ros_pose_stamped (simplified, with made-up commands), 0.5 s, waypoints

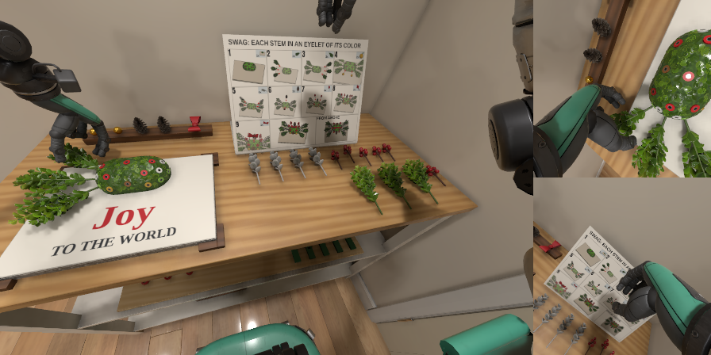R 600 -240 1121, 9 2 -100, 98 16 9, 22, tips 15 29 125, 21 65 125, 4 66 125, -12 66 122, -28 68 109. L 616 307 860, -37 36 -86, -79 36 49, 64, tips 15 -7 124, 23 -86 125, 6 -87 125, -10 -40 66, -21 -38 59. Base. Head -14 32. Camera 208 -21 1161, 64 -20 -74, -23 -97 7
right_pose: {position: {x: 0.6004, y: -0.2401, z: 1.1211}, orientation: {x: 0.646, y: 0.762, z: 0.034, w: 0.027}}
right_gripper: {position: 0.0218}
right_thumb: {thumb_x: 0.0147, thumb_y: 0.0286, thumb_z: 0.1247}
right_index: {index_x: 0.0210, index_y: 0.0651, index_z: 0.1251}
right_middle: {middle_x: 0.0040, middle_y: 0.0656, middle_z: 0.1250}
right_ring: {ring_x: -0.0125, ring_y: 0.0655, ring_z: 0.1218}
right_little: {little_x: -0.0278, little_y: 0.0682, little_z: 0.1094}
left_pose: {position: {x: 0.6161, y: 0.3071, z: 0.8602}, orientation: {x: 0.501, y: -0.823, z: -0.258, w: 0.069}}
left_gripper: {position: 0.0639}
left_thumb: {thumb_x: 0.0150, thumb_y: -0.0073, thumb_z: 0.1243}
left_index: {index_x: 0.0233, index_y: -0.0858, index_z: 0.1252}
left_middle: {middle_x: 0.0062, middle_y: -0.0866, middle_z: 0.1251}
left_ring: {ring_x: -0.0101, ring_y: -0.0405, ring_z: 0.0658}
left_little: {little_x: -0.0209, little_y: -0.0383, little_z: 0.0590}
base: {forward: 0.0000, left: 0.0000, turn_left: 0.000}
head: {pan: -0.243, tilt: 0.560}

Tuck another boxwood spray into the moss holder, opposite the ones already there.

right_pose: {position: {x: 0.5999, y: -0.2401, z: 1.1207}, orientation: {x: 0.646, y: 0.762, z: 0.034, w: 0.027}}
right_thumb: {thumb_x: 0.0145, thumb_y: 0.0285, thumb_z: 0.1247}
right_index: {index_x: 0.0210, index_y: 0.0647, index_z: 0.1257}
right_middle: {middle_x: 0.0041, middle_y: 0.0657, middle_z: 0.1250}
right_ring: {ring_x: -0.0125, ring_y: 0.0659, ring_z: 0.1218}
right_little: {little_x: -0.0277, little_y: 0.0692, little_z: 0.1095}
left_pose: {position: {x: 0.6304, y: 0.2893, z: 0.8982}, orientation: {x: 0.502, y: -0.822, z: -0.258, w: 0.066}}
left_gripper: {position: 0.0647}
left_thumb: {thumb_x: 0.0150, thumb_y: -0.0066, thumb_z: 0.1244}
left_index: {index_x: 0.0232, index_y: -0.0860, index_z: 0.1252}
left_middle: {middle_x: 0.0062, middle_y: -0.0868, middle_z: 0.1251}
left_ring: {ring_x: -0.0103, ring_y: -0.0408, ring_z: 0.0652}
left_little: {little_x: -0.0204, little_y: -0.0383, little_z: 0.0592}
base: {forward: 0.0002, left: 0.0000, turn_left: 0.001}
